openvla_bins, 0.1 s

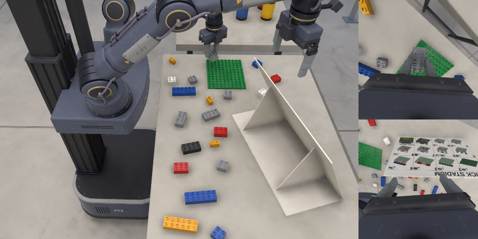R 300 -165 825, 0 67 74, 38 69 -62, 110. L 139 -286 1305, 0 67 74, 86 -38 34, 30. Base. Camera 851, 0 -67 -75

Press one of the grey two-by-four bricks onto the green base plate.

128 128 128 128 128 128 255 141 128 128 128 138 138 0 128 128 128
